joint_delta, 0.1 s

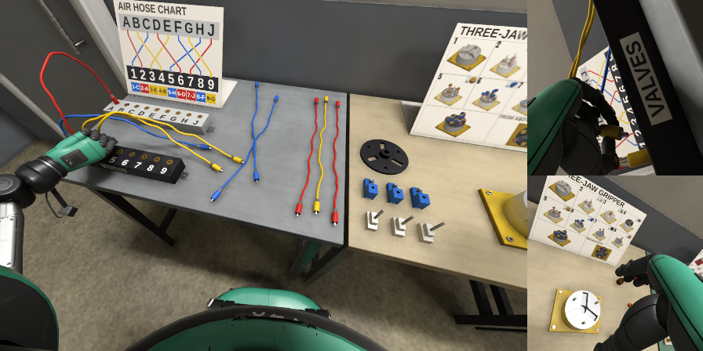R joints 70 124 -26 114 -78 88 -148, 297 -500 422, 1 0 -100, 86 -51 1, 96, tips 15 -12 123, 21 106 124, 4 106 125, -13 107 122, -28 104 102. L joints -7 25 37 98 95 -48 -141, 499 503 71, 89 36 -28, -41 91 -11, 0, tips 8 -36 105, 19 -55 109, 7 -45 63, -10 -43 55, -22 -42 50. Torso joints 251. Base. Head 5 48. Camera 127 7 473, 57 6 -82, 8 -100 -1

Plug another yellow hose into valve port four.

L464578484545434512650500t511486494i503514491m500499498r499499499l500499499 B500500500 E500500
